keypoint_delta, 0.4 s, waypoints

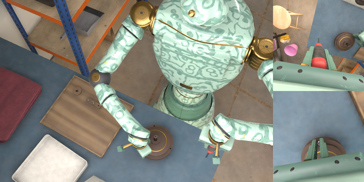R -36 1486 426, 0 100 1, -55 0 83, 10. L 234 1222 361, 0 100 0, -92 0 40, 29. Base. Camera 1545, -3 90 44, 100 4 0

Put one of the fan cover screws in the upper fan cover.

R501505501508501486491501512 L500500500509500496491500504 B500500500
